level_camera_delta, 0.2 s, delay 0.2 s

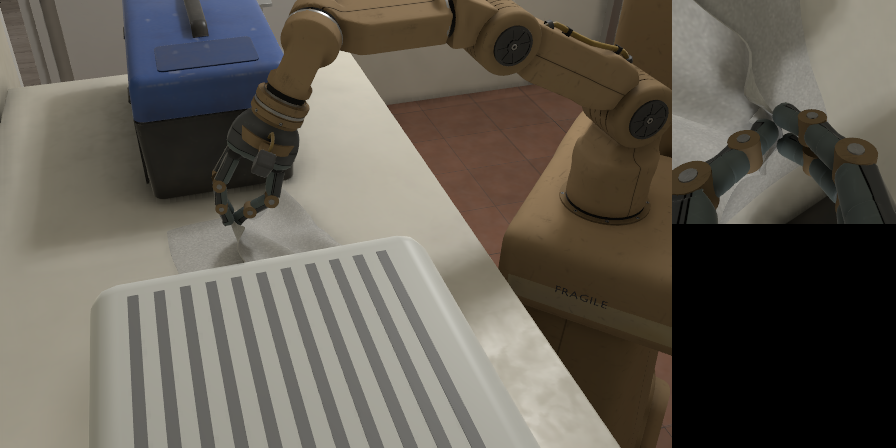R -128 488 681, -45 88 -15, -89 -46 -2, 0, tips 0 -10 123, 10 1 124, -10 2 123. Camera 567, -1 60 80, 100 2 0

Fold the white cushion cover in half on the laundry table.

R472524528486532502500t500511495i500491496m500494497
